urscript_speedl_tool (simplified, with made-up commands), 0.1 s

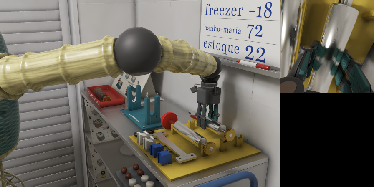R 264 458 1044, 0 100 0, 91 0 42, 42. Base. Camera 546, -1 30 95, 100 2 0

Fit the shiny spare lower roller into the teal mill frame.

speedl(in_tool([0.024, -0.006, -0.092, 0.00, 0.00, 0.00]), a=5)
rq_move(183)
set_base([0.000, 0.000, 0.00])
